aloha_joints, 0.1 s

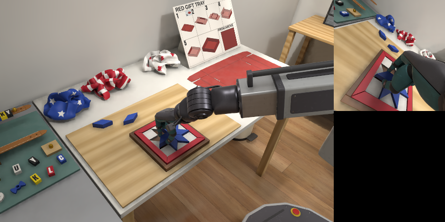R joints -55 75 65 -31 -49 60, 453 477 856, -2 4 -100, 98 19 -1, 7, tips 15 27 122, 16 66 123, 7 33 72, -8 29 66, -17 31 59. Torso joints 701. Base. Camera -87 800 1492, 66 -40 -64, -49 -87 4
[-0.961, 1.302, 0.065, -0.534, -0.863, 1.043, 0.07, 0.015, 0.027, 0.122, 0.016, 0.066, 0.123, 0.007, 0.033, 0.072, -0.008, 0.029, 0.066, -0.017, 0.031, 0.059, 0.701, 0.000, 0.000, 0.000]

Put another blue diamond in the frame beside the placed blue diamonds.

[-0.985, 1.298, 0.069, -0.609, -0.901, 1.073, 0.00, 0.015, 0.035, 0.120, 0.016, 0.060, 0.122, 0.007, 0.033, 0.072, -0.008, 0.029, 0.065, -0.017, 0.031, 0.059, 0.701, 0.000, 0.000, 0.000]
